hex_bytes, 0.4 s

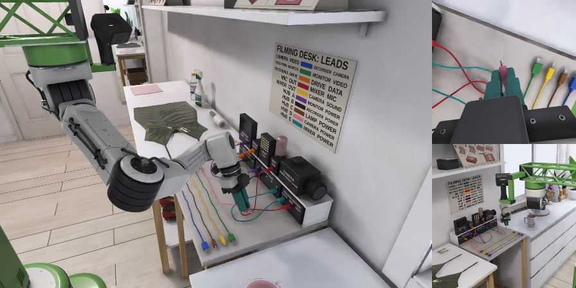R 89 598 656, 33 91 -26, -62 0 -79, 11. Base. Camera 1492, 0 48 88, 100 1 0

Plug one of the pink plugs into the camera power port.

8676FD7679377F358DFFF800800800
